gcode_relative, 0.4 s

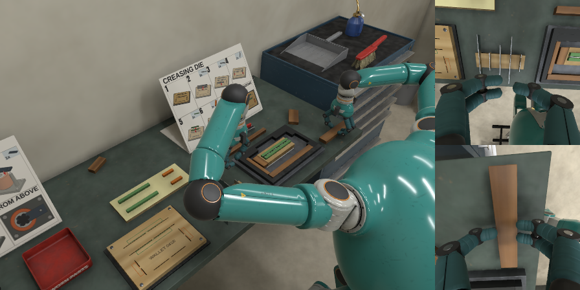R 419 -250 18, 0 0 -100, -99 -11 0, 28, tips 0 -24 129, 12 21 131, -12 21 131. L 394 294 168, 0 0 -100, 13 -99 0, 15, tips 0 17 130, 12 -15 131, -12 -16 131. Base. Camera -221 784 921, 62 -43 -66, -58 -82 -1

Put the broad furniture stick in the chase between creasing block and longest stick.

T1 G91 G1 X-0.5 Y48.3 Z56.2 A0.0 B0.0 C0.0 S12.7
T1 M100 (thumb) 0.0 2.9 -1.8
T1 M100 (index) 0.0 -2.8 -1.2
T1 M100 (middle) 0.0 -2.9 -1.3
T2 G91 G1 X0.0 Y0.0 Z0.0 A0.0 B0.0 C0.0 S15.3
